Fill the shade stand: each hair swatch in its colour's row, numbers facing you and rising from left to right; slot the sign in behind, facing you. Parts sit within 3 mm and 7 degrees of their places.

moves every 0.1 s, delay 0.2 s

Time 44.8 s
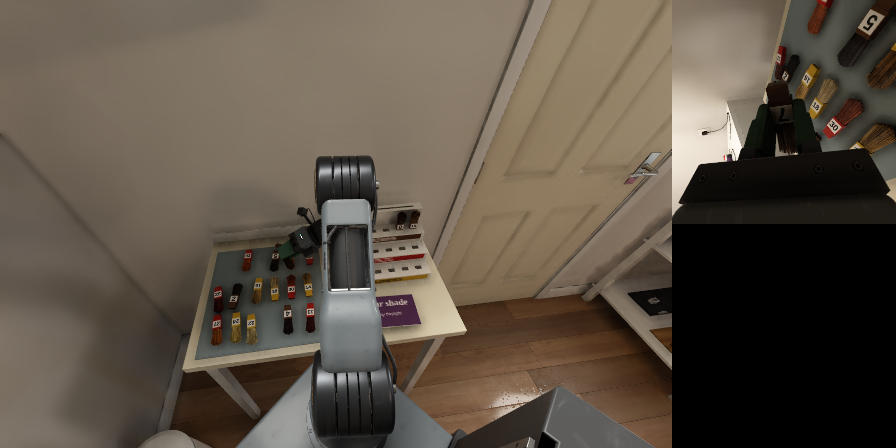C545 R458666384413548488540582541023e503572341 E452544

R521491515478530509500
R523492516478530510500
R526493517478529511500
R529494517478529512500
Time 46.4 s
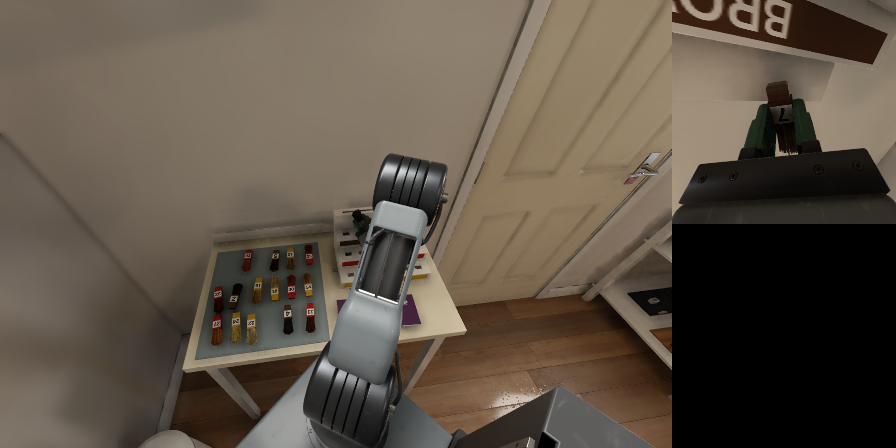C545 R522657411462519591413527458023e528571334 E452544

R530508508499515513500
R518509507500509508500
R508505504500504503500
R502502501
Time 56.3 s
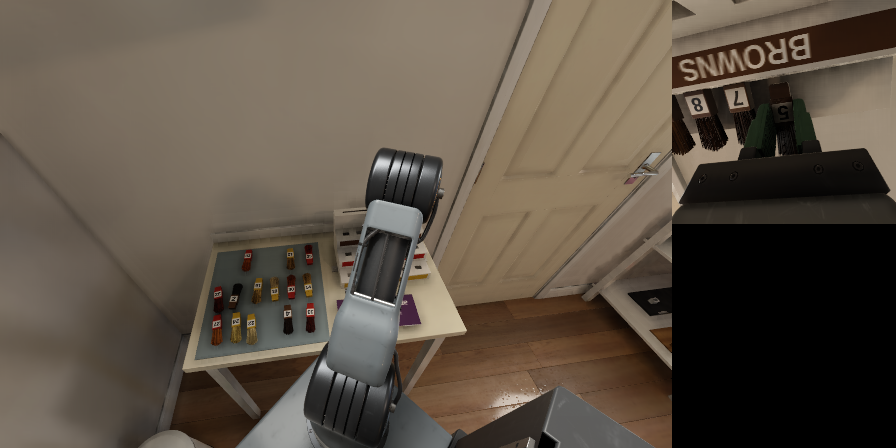C545 R528662412487542590401500486023e522565331 E452544

R499502500
R500503499499500501500
R500503500
R500503500500500500500
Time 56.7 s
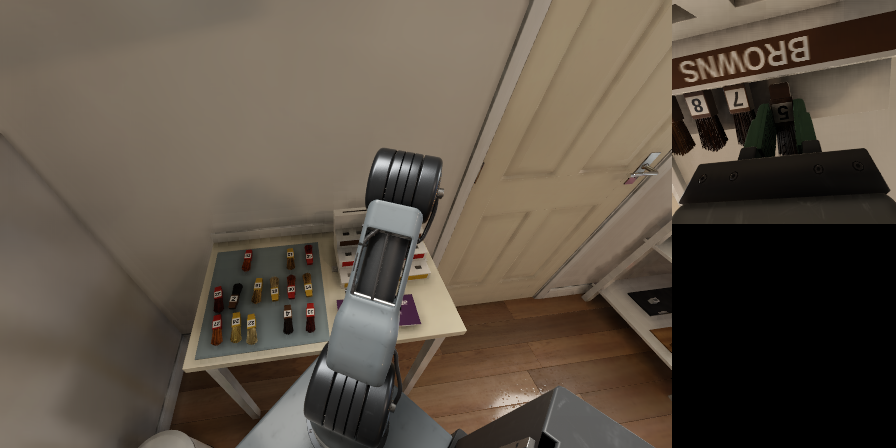C545 R528662412487542590401500486023e522566332 E452544

R500504500
R500504500
R500505500
R500505500
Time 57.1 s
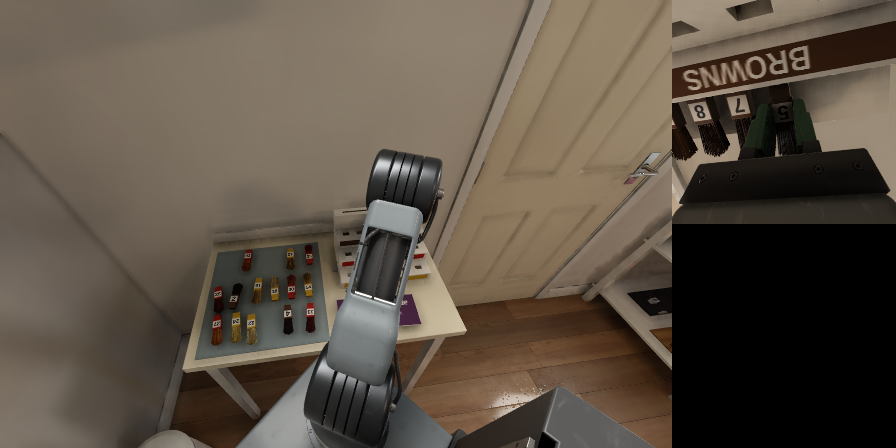C545 R528664412487542590401500486023e522567333 E452544

R500505500
R500505500
R500505500
R500504500500500500514
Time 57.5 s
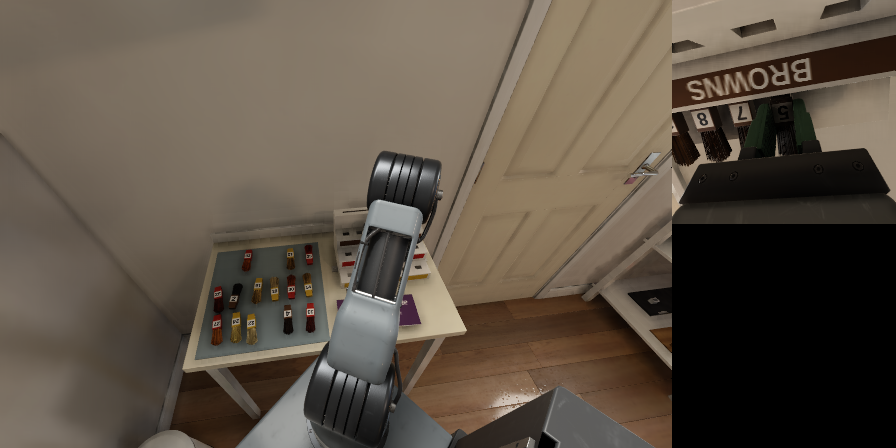C545 R528666412487542590401500486023e523568334 E452544

R500502499500500500509
hold
hold
hold
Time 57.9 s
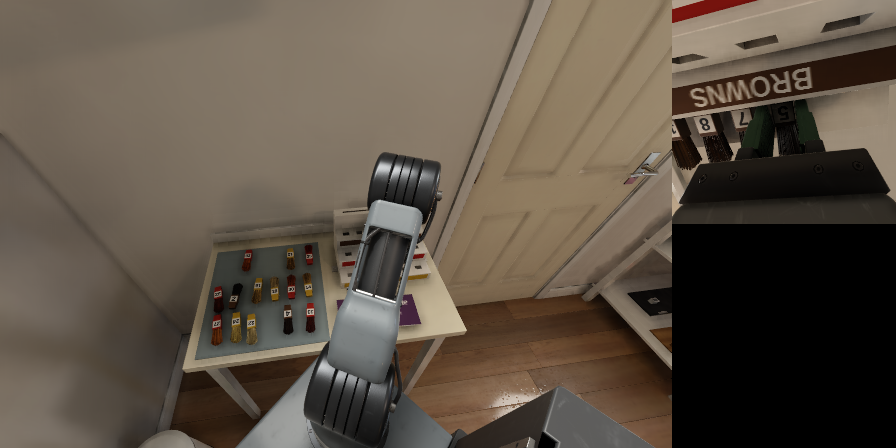C545 R528667412487542590401500486035e523569335 E452544

hold
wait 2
R501496492
R499491483500499499500
R485487481498492495500
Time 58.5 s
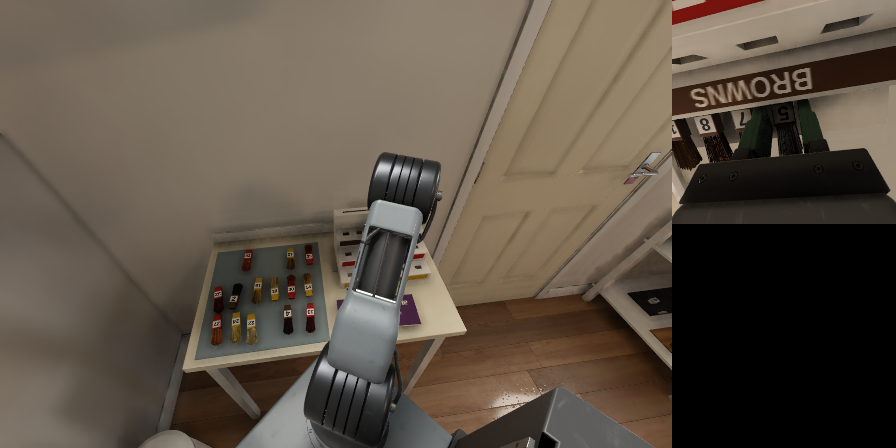C545 R528667410487542590401500486032e523568334 E452544

R467486483495483491504
R452492484493476487500
R444499482492471483500
R444504479492469481500
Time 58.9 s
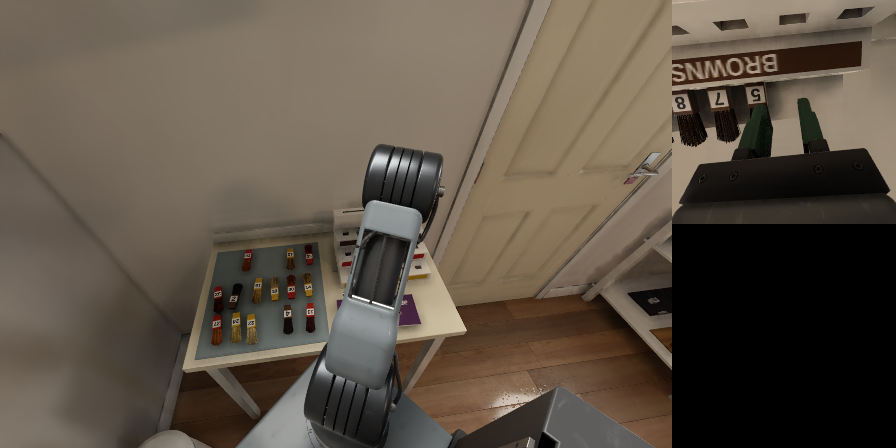C545 R515662402474550582407511464032e518560327 E452544

R448507475493469480500
R454509473494469479500
R460512471495469479500
R466513470496469478500
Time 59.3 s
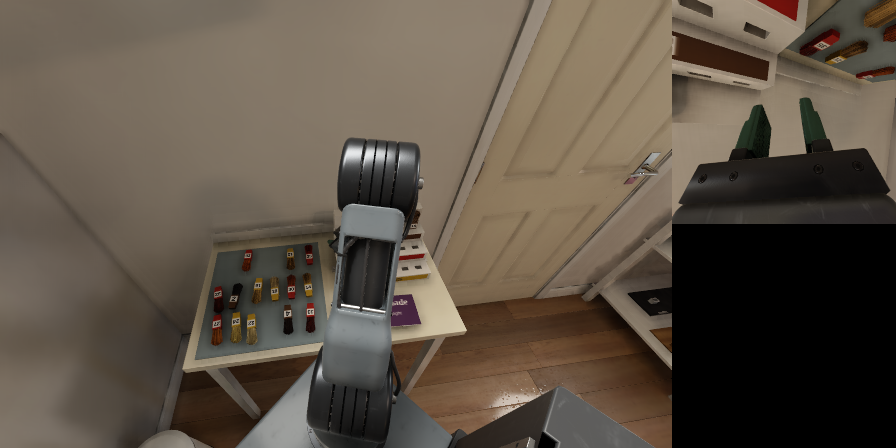C545 R493665392459569560440529425036e508556322 E452544

R471513470497469478500
R475513470499469478500
R479512471500469479500
R483512473501469479500
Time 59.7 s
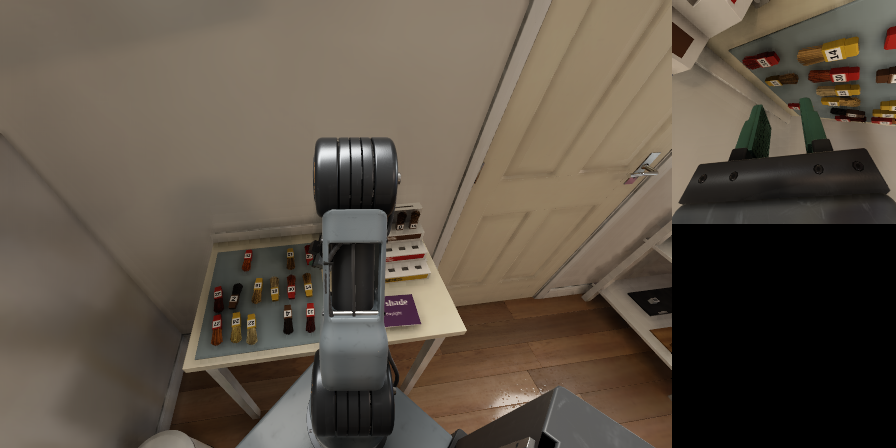C545 R479670378462585538493538408036e501554319 E452544

R486512474502469479500
R487512476503470480500
R489511478504470481500
R490511480505469481500
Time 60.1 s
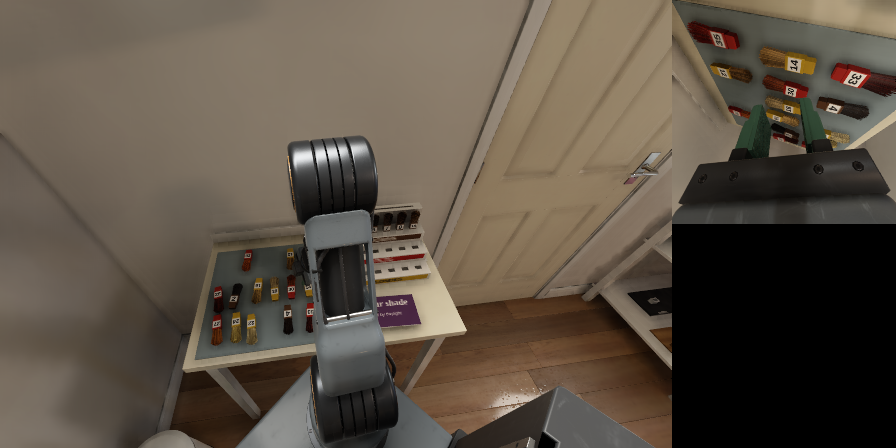C545 R473676367477594527548535419036e494553317 E452544

R490511482506468482500
R490511483506469484500
R490511484506470485500
R489512485507470486500
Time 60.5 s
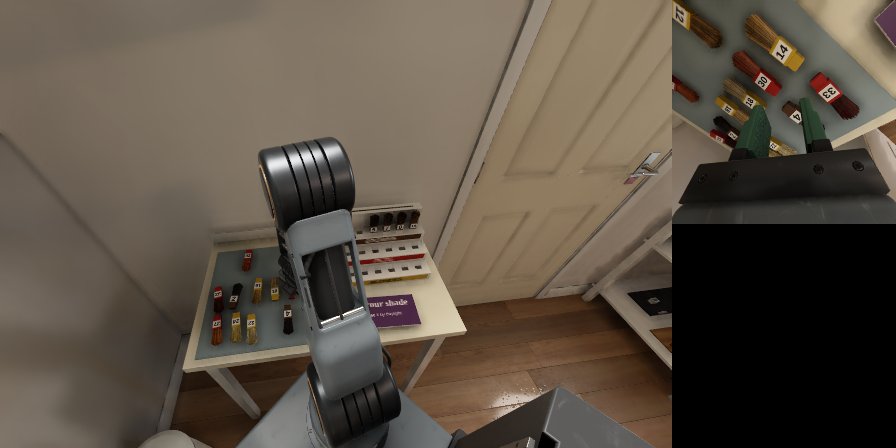C545 R468680359490596528587522456036e486554316 E452544

R487514485507470488500
R488516485505473490500
R490517487504478492500
R493516491503485495500
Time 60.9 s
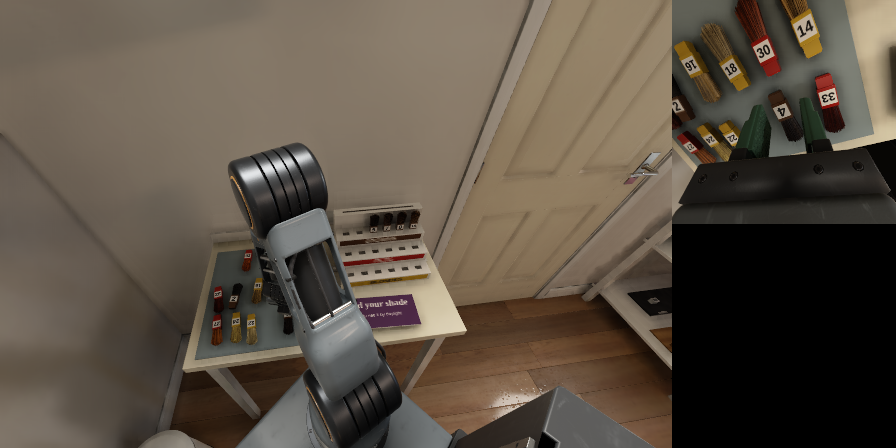C545 R463687352495594534600505500036e477558318 E452544

R497514494501492497500
R499508497500496499500
hold
hold
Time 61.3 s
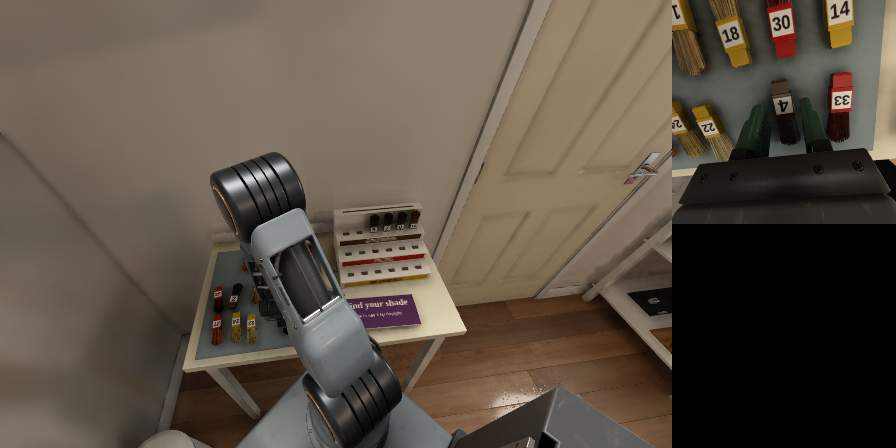C545 R461693349494593536599500516036e472562320 E452544

R500507501
R499513501
R499512500
R500508499500500501478
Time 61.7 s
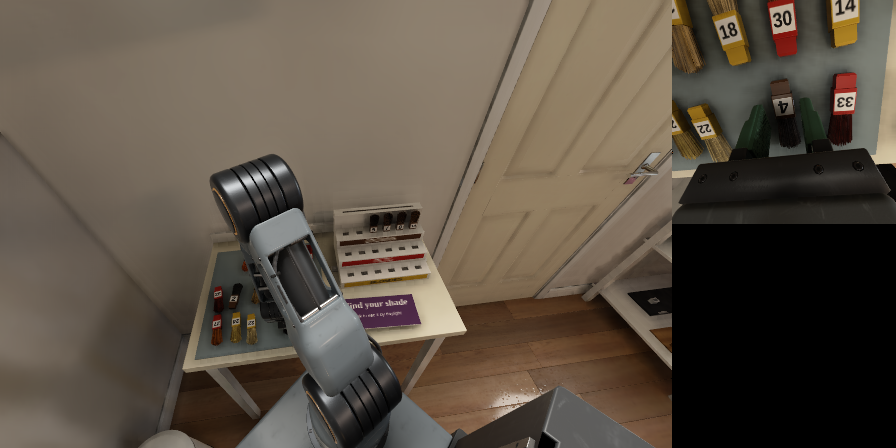C545 R460695349494593536599500516036e470565323 E452544

R500504500
R500502500
hold
hold
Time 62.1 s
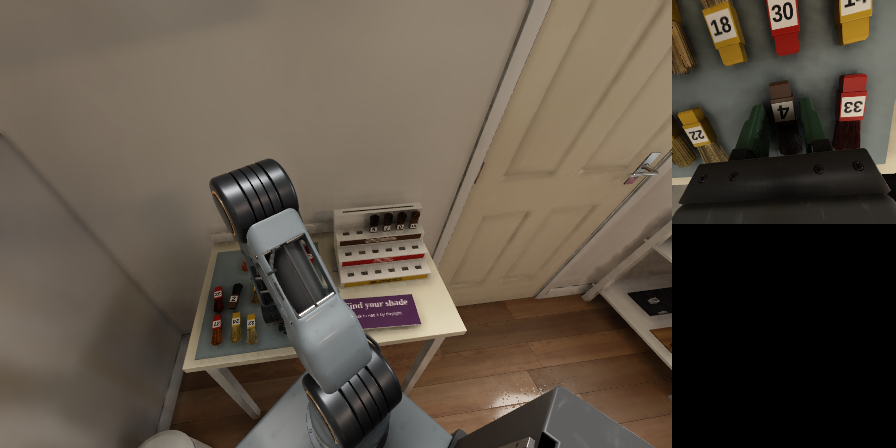C545 R460698349493593536599501516029e469567325 E452544

hold
hold
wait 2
R500493500
R501484501500501500500
